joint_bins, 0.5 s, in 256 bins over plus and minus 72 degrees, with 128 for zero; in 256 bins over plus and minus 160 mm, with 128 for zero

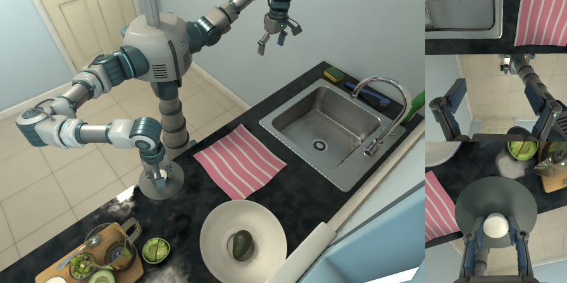R joints 109 55 -95 102 -78 97 -117, 472 -284 1149, 0 0 -100, -27 -96 0, 39. L joints -8 118 40 119 -51 99 -135, 313 328 1280, 0 0 -100, 0 -100 0, 96. Torso joints 429. Base. Camera 881 -390 1862, -47 36 -80, 60 80 1

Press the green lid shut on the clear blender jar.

132 135 125 102 124 135 111 2 128 128 128 128 128 128 128 255 129 128 128 128
